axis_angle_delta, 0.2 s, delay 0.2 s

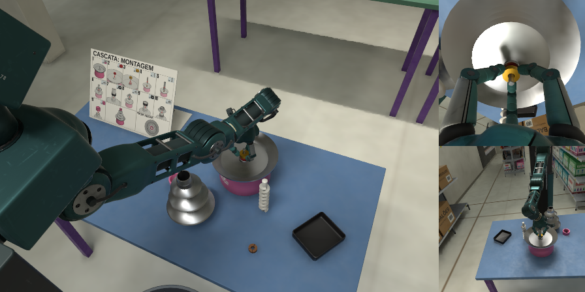R 590 -110 852, 0 -1 -100, 38 -92 1, 27, tips 0 -23 152, 18 10 151, -19 11 152. Camera -119 -413 1781, 57 32 -75, 42 -91 -7

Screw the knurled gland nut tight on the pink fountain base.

position: 0.0 0.0 0.0; rotation: 0.00 0.00 -1.00 37.4; gripper: 1.2; thumb: 0.0 1.4 -0.6; index: -1.6 -0.9 -0.9; middle: 1.8 -1.0 -1.0
